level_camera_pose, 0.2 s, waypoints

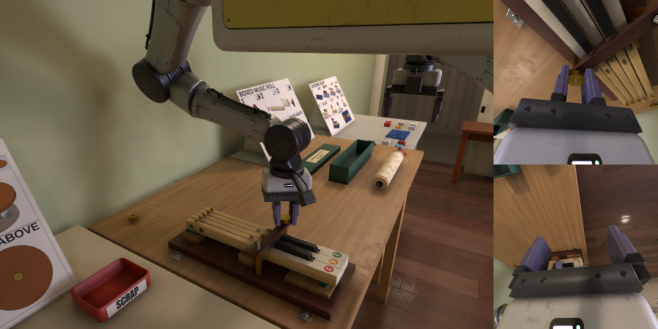R 397 184 777, 0 100 0, 84 0 -54, 94. L 77 363 602, 0 100 0, -100 0 -7, 24. Camera 455, -1 37 93, 100 1 0
R599546444500600500584500446094 L519591400500600500400500493024

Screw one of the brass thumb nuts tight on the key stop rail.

L519590400499600500405500531022
